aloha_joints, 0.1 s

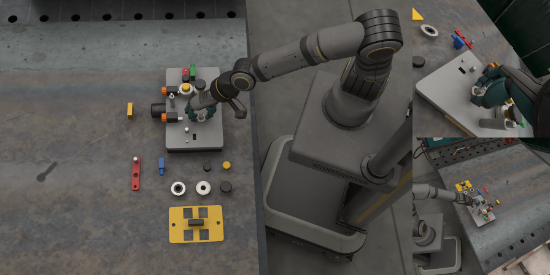R joints -85 13 -60 125 33 13 -24, 434 203 63, 0 0 -100, 92 39 0, 19, tips 13 23 104, 21 55 105, 6 54 105. Torso joints 505. Base. Camera 216 764 1215, 14 -40 -91, -93 -36 1
[-1.479, 0.220, -1.049, 2.182, 0.578, 0.235, -0.415, 0.24, 0.013, 0.023, 0.104, 0.021, 0.055, 0.105, 0.006, 0.054, 0.105, 0.505, 0.000, 0.000, 0.000]

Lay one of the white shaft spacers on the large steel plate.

[-1.593, 0.202, -1.166, 2.167, 0.492, 0.274, -0.334, 0.05, 0.014, 0.038, 0.099, 0.019, 0.046, 0.103, 0.005, 0.048, 0.103, 0.505, 0.000, 0.000, 0.000]
